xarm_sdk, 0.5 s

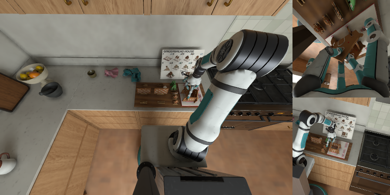R 511 -176 176, -3 -3 -100, 2 -100 3, 2, tips 0 -9 146, 89 -29 145, 6 7 147, -5 7 148, -91 -30 145. Camera 10 186 851, 51 1 -86, 1 -100 0
arm.set_servo_cartesian([511.1, -175.9, 175.5, 178.3, 1.7, 1.3])
arm.set_gripper_position(11)
arm.move_thumb(0.0, -8.6, 146.3)
arm.move_index(88.7, -28.5, 145.0)
arm.move_middle(5.9, 7.5, 147.2)
arm.move_ring(-5.3, 7.1, 147.7)
arm.move_little(-91.1, -29.8, 144.7)

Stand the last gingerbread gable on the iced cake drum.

arm.set_servo_cartesian([510.5, -175.4, 138.8, 178.5, 1.8, 1.7])
arm.set_gripper_position(63)
arm.move_thumb(0.0, 13.5, 131.2)
arm.move_index(88.8, -28.5, 145.0)
arm.move_middle(-8.1, -8.6, 133.2)
arm.move_ring(9.7, -13.9, 129.7)
arm.move_little(-90.9, -29.8, 144.8)
